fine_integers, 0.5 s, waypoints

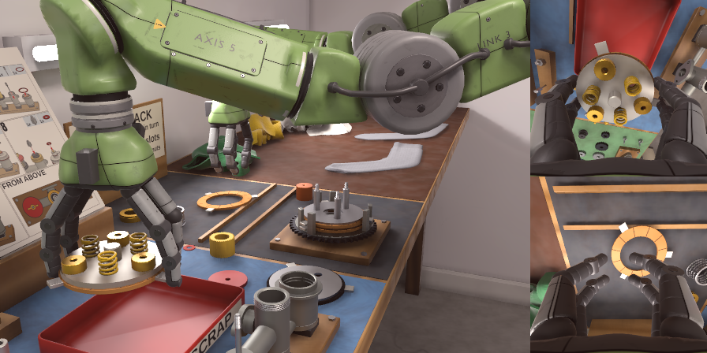R 613 -228 73, -2 0 -100, 13 99 0, 30, tips 18 -23 146, 18 23 147, -18 23 147, -18 -23 147. L 546 356 131, 0 0 -100, -100 -10 0, 102, tips 19 55 148, 18 -63 148, -18 -63 147, -18 68 148. Base. Camera 247 833 391, 25 -92 -29, -96 -26 -1
61277,-22772,7333,-2082,-31101,48,2956,1827,-2278,14626,1842,2278,14661,-1842,2273,14665,-1842,-2269,14658,54556,35630,13123,23237,-21122,25,10229,1864,5528,14822,1842,-6300,14838,-1842,-6348,14748,-1842,6841,14775,0,0,0

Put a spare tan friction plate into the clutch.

61381,-22811,2068,-2035,-30374,153,3007,1828,-2300,14632,1842,2313,14670,-1842,2308,14674,-1842,-2304,14667,54596,35610,13222,23243,-21128,22,8813,1805,3844,14823,2142,-3200,15038,-1542,-3248,14948,-1542,3141,15175,4,3,0
